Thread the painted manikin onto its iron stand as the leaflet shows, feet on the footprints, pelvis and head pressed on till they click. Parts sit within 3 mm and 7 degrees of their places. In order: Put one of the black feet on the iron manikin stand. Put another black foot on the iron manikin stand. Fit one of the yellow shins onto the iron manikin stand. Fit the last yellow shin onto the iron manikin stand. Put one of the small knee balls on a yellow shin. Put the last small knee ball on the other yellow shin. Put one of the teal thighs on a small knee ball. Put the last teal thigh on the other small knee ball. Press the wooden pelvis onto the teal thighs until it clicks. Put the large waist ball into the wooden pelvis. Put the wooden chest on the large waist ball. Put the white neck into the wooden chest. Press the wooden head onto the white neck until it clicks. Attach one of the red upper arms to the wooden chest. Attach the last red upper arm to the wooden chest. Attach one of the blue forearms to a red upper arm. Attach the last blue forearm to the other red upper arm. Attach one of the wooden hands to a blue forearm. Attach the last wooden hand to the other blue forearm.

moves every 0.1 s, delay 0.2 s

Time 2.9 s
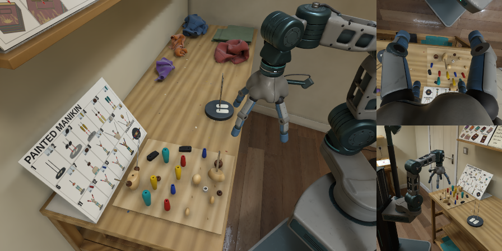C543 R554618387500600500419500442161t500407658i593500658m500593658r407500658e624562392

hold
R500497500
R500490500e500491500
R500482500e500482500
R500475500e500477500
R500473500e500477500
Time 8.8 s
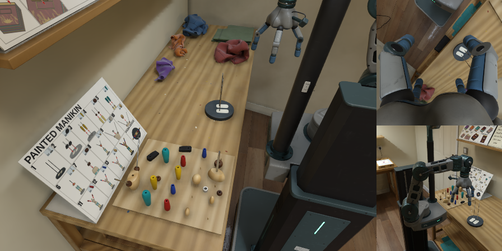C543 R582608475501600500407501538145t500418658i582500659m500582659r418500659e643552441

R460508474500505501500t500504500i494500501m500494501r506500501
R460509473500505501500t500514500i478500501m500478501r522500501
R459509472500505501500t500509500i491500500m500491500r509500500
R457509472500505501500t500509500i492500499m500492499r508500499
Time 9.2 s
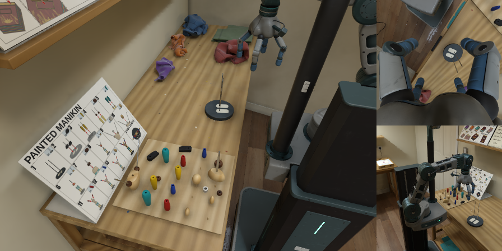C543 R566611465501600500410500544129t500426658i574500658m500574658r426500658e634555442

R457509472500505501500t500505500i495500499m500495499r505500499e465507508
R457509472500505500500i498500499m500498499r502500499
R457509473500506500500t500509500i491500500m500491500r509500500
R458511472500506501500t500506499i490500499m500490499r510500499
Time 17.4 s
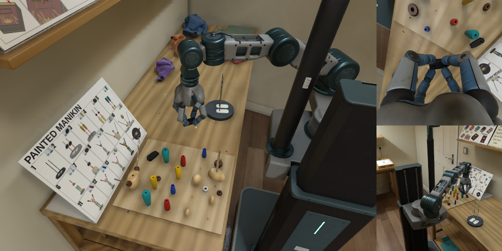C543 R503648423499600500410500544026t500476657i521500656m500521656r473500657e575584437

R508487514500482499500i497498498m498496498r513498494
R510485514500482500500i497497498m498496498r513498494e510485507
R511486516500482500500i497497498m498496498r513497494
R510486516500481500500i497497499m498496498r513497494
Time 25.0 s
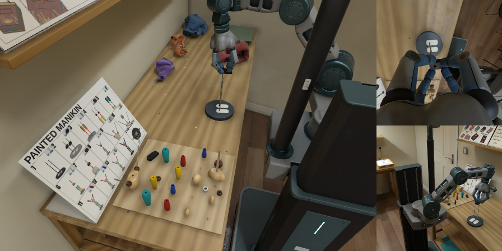C543 R541632485519598494564483425024t500477656i516500652m500520655r473500657e592566471

R501504500m498500500r513495495
R500504500m498500500r513495495
R499504500m498500500r513495494
R500504500m498499500r514495494
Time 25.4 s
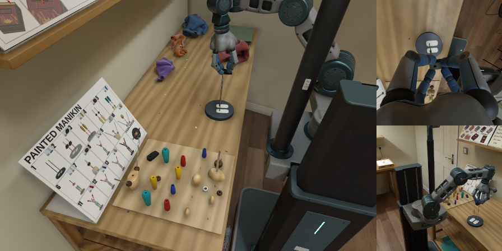C543 R541633485519598494564483425024t500477656i516500652m500520655r473500657e592568471

R500504500m498499500r514495494
R500504500m498499500r513495495
R500505500m498500500r513495495
R500506500m498500500r513495495
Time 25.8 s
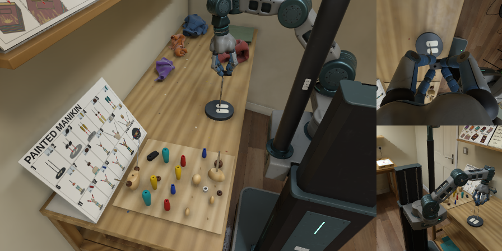C543 R541635485519598494564483425024t500477656i516500652m500519656r473500657e592570472

R500506500m498500500r514495495
R500506500m498500500r514495495
R500504500m498500500r514495494
R500502500m498500500r514495494
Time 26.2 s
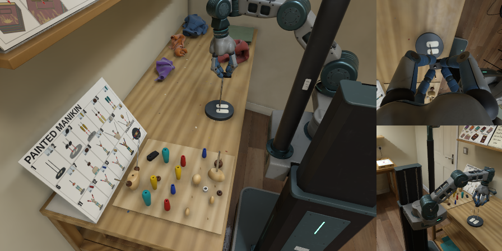C543 R541637485519598494564483425024t500477656i516500652m500520656r473500657e592572472

Rm498499500r514495494
Rm498499500r514495494
Rm498499500r514495494
Rt499507497m498500499r514495494
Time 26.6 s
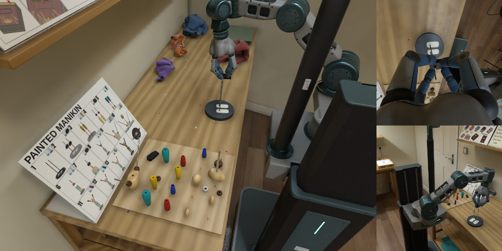C543 R541638485519598494564483425024t500477656i516500652m500520656r473500657e592573472

R500502500t499507497m498500499r514495494
R500506500t499507497m498500499r514495494
R500510499t499507497m498500500r514495494
R500513499t499507497m500494497r513496494
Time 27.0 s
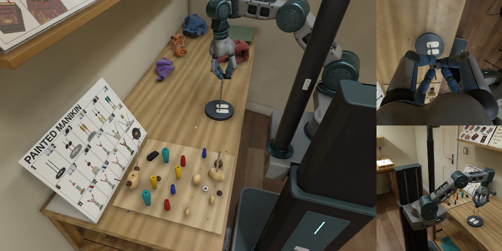C543 R541639485519598494564483425024t500477656i516500652m500520655r473500657e592574472

R500519499t499507497r513496494
R501523500500499500500t499507497m501496498r513496494
R501525500t499507497m501500500r513496494
R500524501t499507497m501502501r513495494
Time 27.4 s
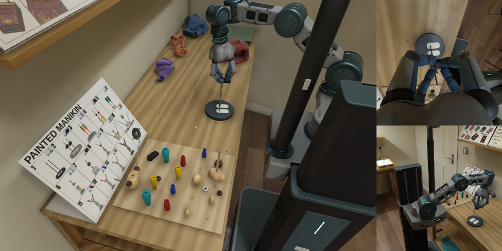C543 R541644485519598495564483425021t500477656i516500652m500517654r473500657e591579473

R500521501t499507497m501502501r513495494
R500517501t499507497r513496494
R500512500t499507497r513496494
R501508500500499500500t499507497m501500500r513496494
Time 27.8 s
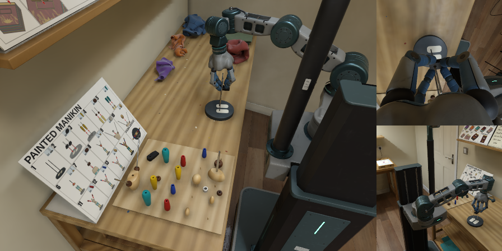C543 R541654485519598495564483425021t500477656i516500652m500517654r473500657e591589474

Rt499507497r513496495
Rt499507497r513496495
R500500500t499507497r513496495
Rt499507497r514496494
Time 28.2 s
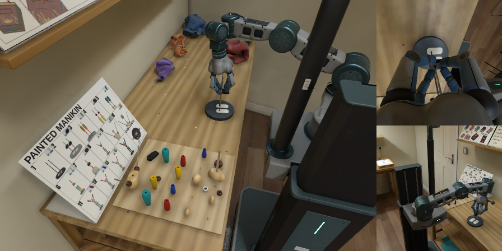C543 R541658485520598495565483426021t500477656i516500652m500517654r473500657e591593474

Rt499505498r510497496
Rt500502499r503499499
Rt500499500i501500500m500501500r499500500
Rt500497500i503500500m500504500r497500500
Rt500495500i506500501m500506501r496500500
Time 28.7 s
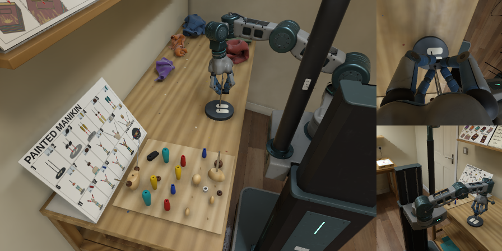C543 R541658485519598495565483426022t500477656i516500652m500517654r472500657e591593474

Rt500490500i513500503m500512502r492500500
Rt500490501i513500504m500512503r492500500
Rt500494500i512500503m500510502r497500500
Rt500498500i508500502m500507501r501500500
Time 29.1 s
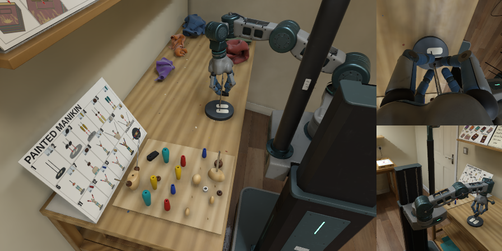C543 R541658485519598495565483426033t500471657i521500653m500523655r467500657e591593474

Rm500504501
Rt500500501i503500501
hold
hold
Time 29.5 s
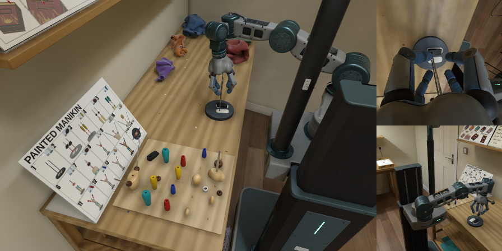C543 R541658485519598495565483426050t500465657i533500657m500534657r465500657e591593474

R500496501
R500492501
R500485501
R500478500
R499469500
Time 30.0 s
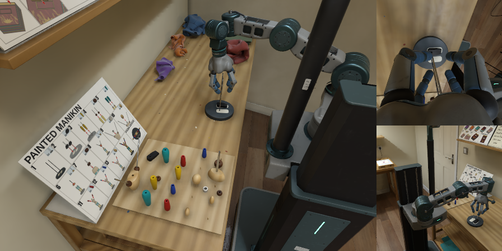C543 R541656486519598495565483426050t500465658i534500657m500534657r465500657e591591474

R499463499
R499459498
R500456498
R497457497
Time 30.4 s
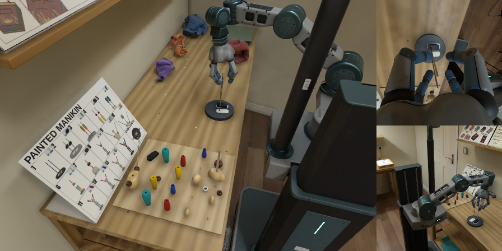C543 R541640485519598495565483426050t500465658i534500657m500534657r465500657e591575473

R493461493500501500500
R485472485500503501500
R478483478500506502500r501500500
R473494472500508502500
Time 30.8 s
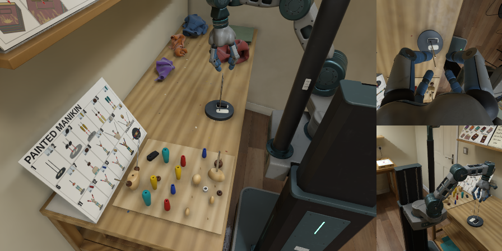C543 R539625483518598494564484425050t500465658i534500657m500534657r465500657e591562469

R469501468499508502500
R467504466499508503500
R466505465500509503500t500502499i499500500m500499500
R466505465500509504500t500501499
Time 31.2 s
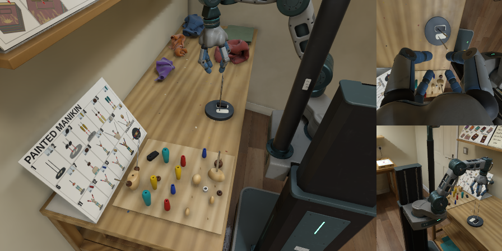C543 R527623471515599491556484419050t500465658i534500657m500534657r466500657e585556462

R465505465500509504500t500501500
R465505464499509504500
R465504464499509503500
R465505465500509503500t500503499i495500499m500494499r506500499
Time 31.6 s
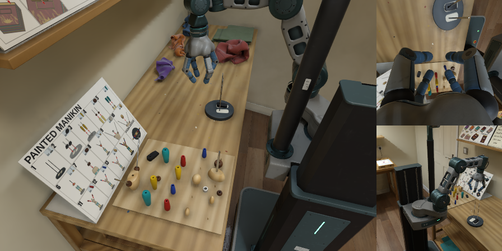C543 R512626456509599490545487412048t500466657i533500657m500533657r466500657e576556455

R464506466500509504500t500501500i500500501m500500501r501500500
R465506466499509504500m500501500
R466507465499510504500i501500500m500501500r500500501
R466511465500511505500i501500500m500501500r499500501
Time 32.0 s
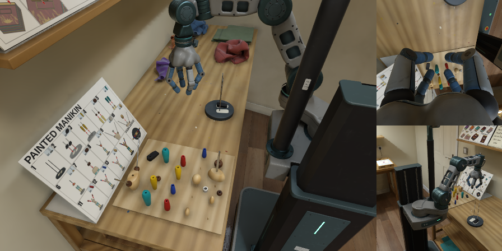C543 R495629439502599488532488406045t500468657i532500657m500532657r468500657e563558446

R468515467500511505500e484505480
R470521470500508503500
R472528472500505502500t500501500i499500500m500499500r502500500
R475535476500503501500r501500500
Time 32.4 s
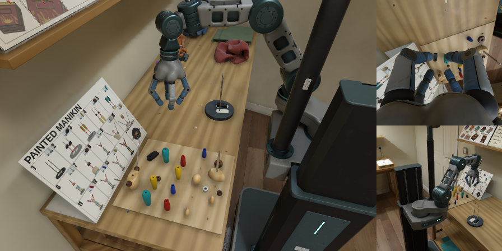C543 R483634426496599487520488403046t500467658i533500657m500532657r468500658e557561440

R479539480500502501500
R483540483500502501500r499500500
R486538485500502501500r499500500
R490534489500502500500
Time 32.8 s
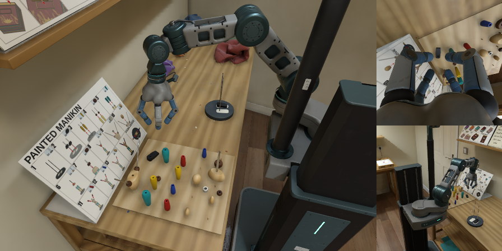C543 R473649416495599487515488402045t500468658i532500657m500532657r469500658e547568433

R493532491
R495530493500501501500r501500500
R496527493
R497525493
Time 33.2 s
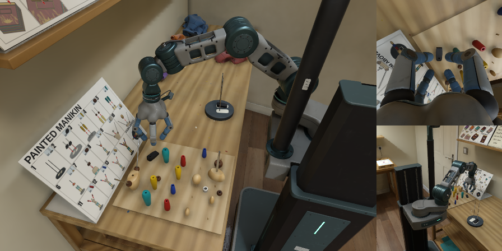C543 R469664411495599487513488402044t500468658i532500657m500531657r468500658e540575430

R497523493
R498517495
R498510496
R499504498
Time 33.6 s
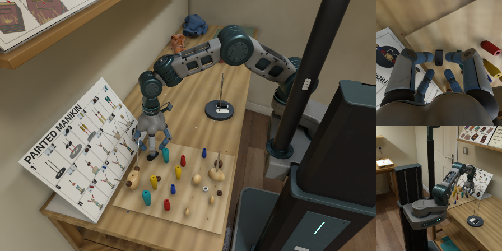C543 R467674408495599487513488402044t500468658i532500657m500531657r469500658e536580427

hold
hold
hold
R500502499501500499500
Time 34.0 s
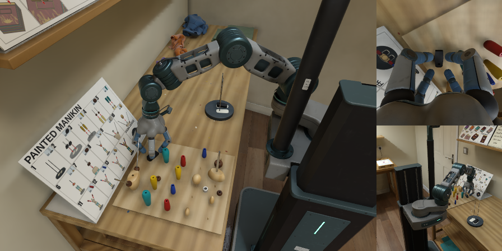C543 R467676407494599487513488402044t500468658i532500657m500531657r469500658e535581427

R499504499
R499506498502500499500
R499506498503500499500
R499506497503500499500
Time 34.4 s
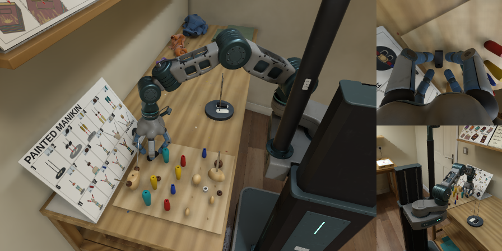C543 R467677407495599488512489401044t500468658i532500657m500531657r469500658e535582426

R500506498503500499500
R500506500503500499500
R500505500503500499500
R500504499
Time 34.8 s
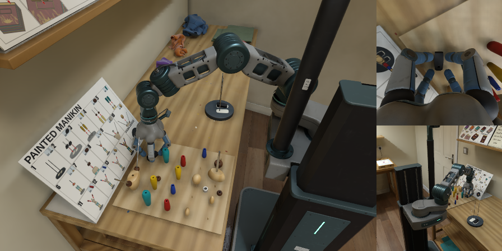C543 R467680407497600492512493401044t500468658i532500657m500531657r469500658e533584423

R500503499502500499500
R500502500
hold
hold
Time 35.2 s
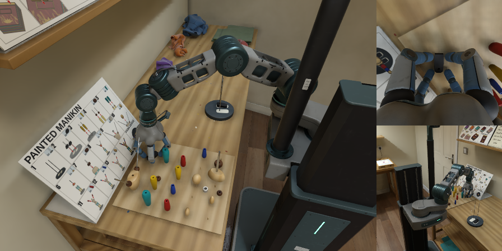C543 R466681406498600496512496401044t500468658i532500657m500531657r469500658e532586421

Rt500505500i495500500m500496500r506500500
hold
Rt500505500m500496500
Rt500505500i495500500m500496500r504500500
Rt500502499i498500499m500498499r503500498
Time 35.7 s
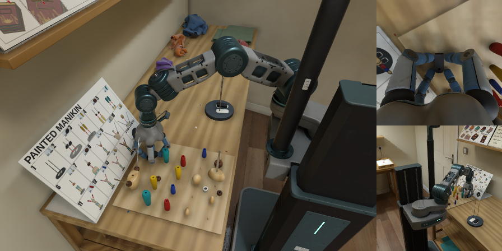C543 R466681406498600496512496401039t500472658i529500657m500529657r472500658e532586421

Rt500504498i493500497m500493497r508500497
Rt500507496i489500495m500489495r512500494
Ri488500495m500488495r512500495
hold
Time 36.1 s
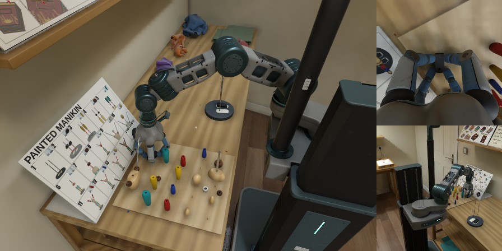C543 R466681406498600496512496401035t500474657i526500657m500528657r475500657e532586421

hold
R500498500499500501500
R500496501498500501500
R500495501498500501500
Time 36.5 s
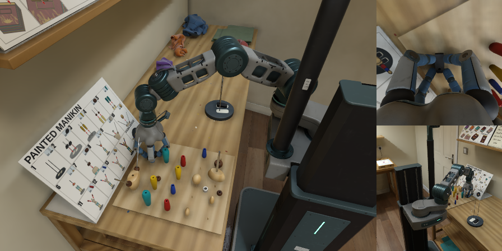C543 R466681406498600496512496401032t500476656i525500657m500527657r476500657e532586421

R500495501498500501500t500502500i495500498m500488495r512500495
R500494500497500501500i496501499r512501495
R501493501497500501500i496501499r511501495
R501492502498500501500i497501499m499489496r511501496
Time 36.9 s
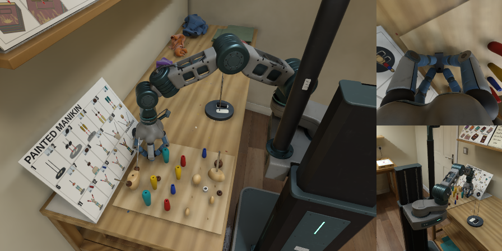C543 R466679407497600493512493401029t500478655i521500655m500526657r476500657e533584422

R502489502498500501500i497501498r511501495
R504483505498500501500i497501498m499489495r511501495
R505478508497500501500t500499500i501502500m499493497r507502497
R507474509497500501500i501502500m499493497r507502497
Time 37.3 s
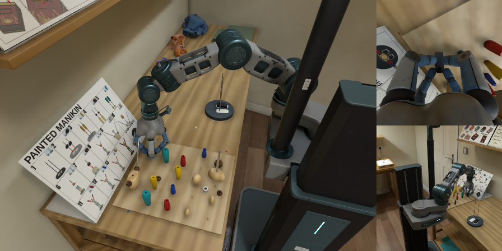C543 R467675407495599489512490401029t500478656i521500655m500526657r476500657e535582425

R508470510i500502500m499491496r508502496
R509469510499502500500t500502499i496500499m500496499r504500498
R509469510500504500500t500503499i495500498m500497499r503500499
R511468512500505499500t500497501i504500502m500507503r494500503
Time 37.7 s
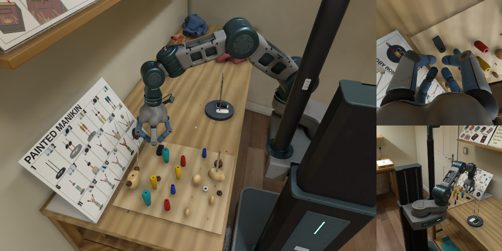C543 R470663411493599487512487402023t500477656i521500655m500519654r483500654e540575429

R513465515501505498500t500499501i501500501m500502502r498500502
R515461517501506498500t500496502i505500503m500506503r494500503
R518459518501507499500t500501500i498500500m500498500r501500500
R521460521502507499500t500505498i493500497m500493497r507500497
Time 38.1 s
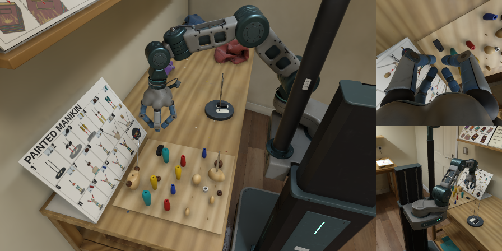C543 R474649417493599488505488401026t500477656i521500655m500522655r481500655e547568433

R524464523502507498500t500499501i501500501m500501501r499500501
R526471526501509498500t500501500i498500500m500498500r502500500
R530477528501512498500t500497501i503500502m500504502r495500502
R533483531501514498500t500499501i504500502m500503502r494500502
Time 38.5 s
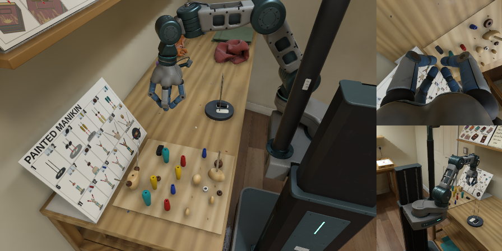C543 R483633426493599491494490401023t500478656i519500655m500520655r483500655e557560437

R535489531501515498500
R536494531501515498500
R538495531501515498500
R537497530501514498500
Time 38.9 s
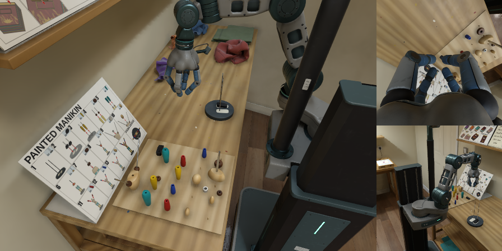C543 R497627439493600493473492404027t500476657i522500657m500523657r477500657e571554442

R536498528500514499500
R538497529500514499500
R540495531501514498500
R539496532501514498500
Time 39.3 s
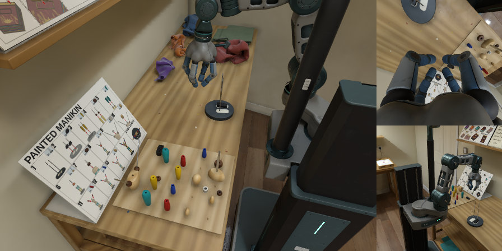C543 R513626452493600495453493412028t500476657i523500657m500523657r476500657e586549447

R537498530501513498500
R534499528501512499500
R531499524501511499500
R525501519500510499500
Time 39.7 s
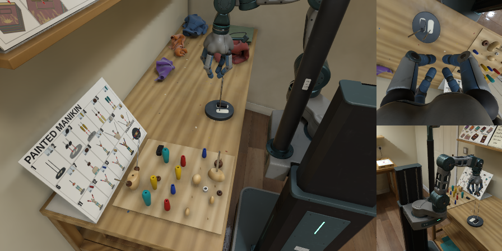C543 R531624467494600498435495424028t500476657i523500658m500523657r476500657e603547449

R519504515500509498500
R513510511
R508515508
R504515505
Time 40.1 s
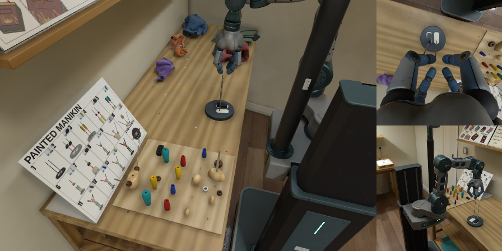C543 R539626473495600499426496433028t500476657i523500658m500523657r476500657e608547450

R502510502
R501505500
hold
hold
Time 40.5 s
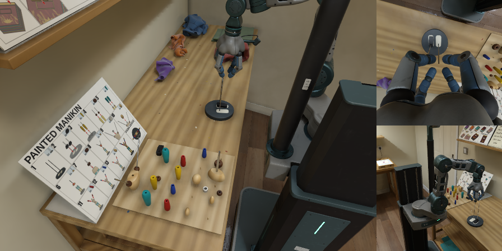C543 R541631475496600499426496432028t500476657i523500658m500523657r476500657e608547451

hold
R498496498
R496493496
R492490493
R489488491
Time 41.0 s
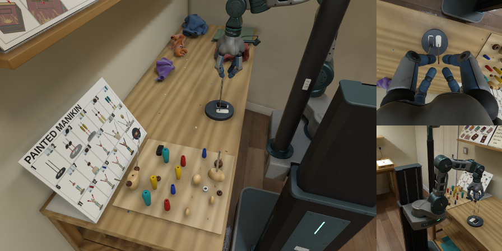C543 R540631475496600499426496432028t500476657i523500658m500523657r476500657e608547451

R486489490500501500500
R485493489500503500500t500498500i502500500m500502500r498500500
R485498488500506500500
R485502486500508500500t500497500i504500500m500504500r497500500
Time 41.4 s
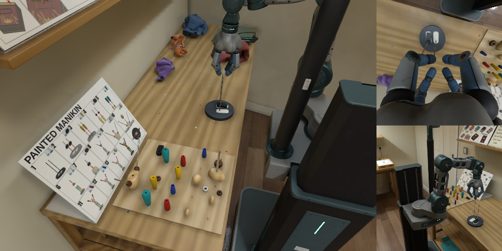C543 R535626471496600499426496433028t500476657i523500658m500523657r476500657e605547449

R481505482500511500500
R475507478500513499500t500496500i504500500m500504500r496500500
R469508474500515499500
R465508471499516500500t500495500i504500500m500504500r495500500
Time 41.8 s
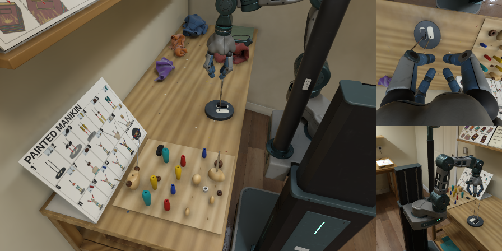C543 R529626465496600500419496442034t500474657i526500658m500526657r474500657e600547448

R464506468499517500500t500497500
R464505468500517500500t500496500i505500500m500505500r495500500
R465507469500517499500t500497500
R466508470500518499500t500496500i505500500m500505500r495500500
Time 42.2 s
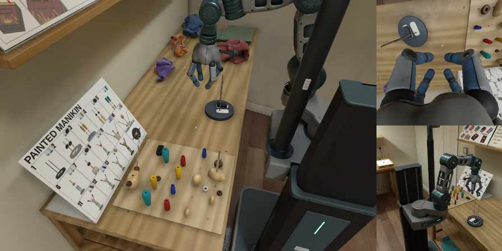C543 R515629453497600500407497463042t500469657i530500658m500530657r469500657e587549445

R466507470500518500500t500497500r497500500
R467507469500517500500t500496500i504500500m500504500r496500500
R469507473500515500500i503500500m500503500
R471507478500513500500t500497500i503500500m500503500r497500500
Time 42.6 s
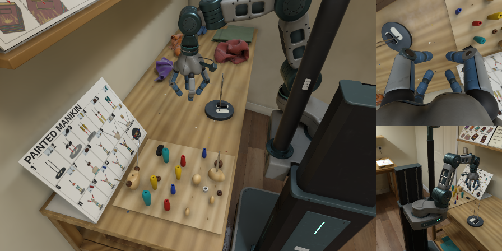C543 R500632440499600500401499488051t500465658i535500658m500535658r465500657e571552439

R476506482500511500500
R482504485500508501500i502500500m500502500r498500500
R488502489500506501500t500499500
R492501493500504501500
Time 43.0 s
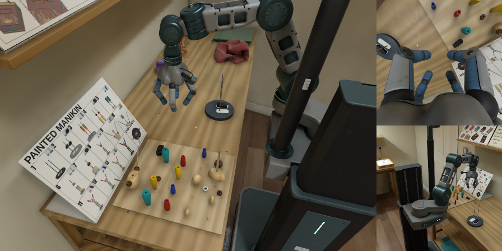C543 R487636429501600500401501510058t500461658i538500658m500538658r461500657e557557431

hold
hold
hold
hold
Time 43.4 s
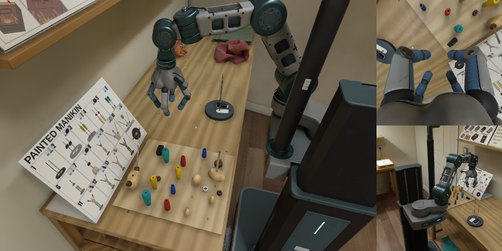C543 R484636426500600500401500515060t500461658i539500658m500539658r460500657e555558430

Ri501500500
Rt500492502i512500502m500508502r487500503
Rt500476505i542500502m500525505r458500502
Rt500461503i561500495m500540503r438500495
Rt500455498i568500482m500542499r433500482
